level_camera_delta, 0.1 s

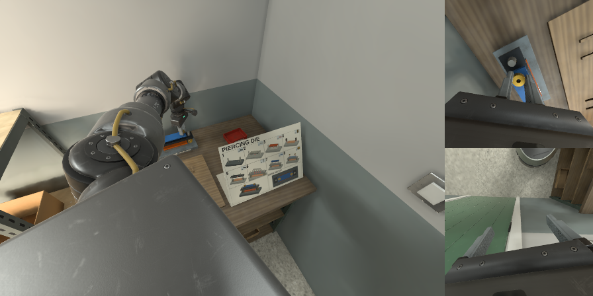R 574 364 -60, 0 100 0, -62 0 78, 110. L -226 679 745, 0 100 1, -26 1 -97, 24. Base. Head 52 48. Camera 802, 0 74 67, 100 0 0

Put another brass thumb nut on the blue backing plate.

R499500500 L499502498500500500511 B500500500
